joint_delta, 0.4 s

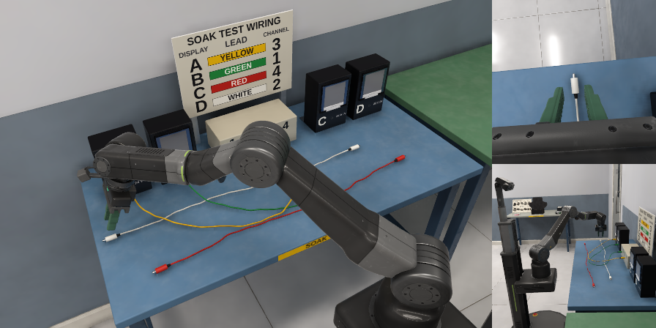R joints -46 59 36 17 67 -45, 598 550 70, 3 42 -91, 100 -6 0, 30. Torso joints 380. Base. Camera -248 545 881, 69 -33 -65, -47 -88 -5

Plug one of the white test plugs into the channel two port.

R498505498502498492500 B500500500
